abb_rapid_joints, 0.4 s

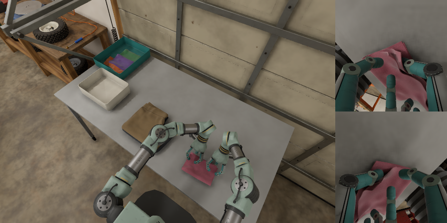R joints 99 3 -126 50 -82 117 -7, 518 -73 851, -49 -3 -87, -87 -6 50, 33, tips 0 -25 147, 21 12 146, -21 12 147. L joints 95 7 -111 55 -93 119 6, 508 59 850, -50 -3 -87, 87 5 -50, 32, tips 0 24 146, 21 -12 147, -21 -12 147. Torso joints 275. Base. Camera 93 -53 1959, 45 33 -83, 58 -81 0
T_ROB_R: MoveAbsJ [98.8,3.0,-125.7,49.8,-81.8,116.7,-6.5], vmax, fine, tool0;
T_ROB_R: g_MoveTo 33.1;
T_ROB_R: Set_thumb [0.0,-24.6,146.5];
T_ROB_R: Set_index [21.0,12.3,146.4];
T_ROB_R: Set_middle [-21.4,12.2,146.9];
T_ROB_L: MoveAbsJ [94.5,7.4,-111.2,54.9,-92.8,118.8,6.4], vmax, fine, tool0;
T_ROB_L: g_MoveTo 32.2;
T_ROB_L: Set_thumb [0.0,24.2,146.5];
T_ROB_L: Set_index [20.7,-12.3,146.7];
T_ROB_L: Set_middle [-20.7,-12.2,146.6];
Set_torso [275.1];
Set_base [0.0,0.0,0.0];

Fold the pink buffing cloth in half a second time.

T_ROB_R: MoveAbsJ [99.2,2.7,-125.1,48.8,-82.5,114.3,-5.5], vmax, fine, tool0;
T_ROB_R: g_MoveTo 32.8;
T_ROB_R: Set_thumb [0.0,-24.5,146.5];
T_ROB_R: Set_index [20.6,12.2,146.3];
T_ROB_R: Set_middle [-21.8,12.3,146.5];
T_ROB_L: MoveAbsJ [95.0,7.0,-110.9,53.8,-93.9,116.4,7.3], vmax, fine, tool0;
T_ROB_L: g_MoveTo 32.3;
T_ROB_L: Set_thumb [0.0,24.7,146.4];
T_ROB_L: Set_index [20.8,-12.4,146.7];
T_ROB_L: Set_middle [-20.6,-12.3,146.5];
Set_base [0.2,0.0,0.0];
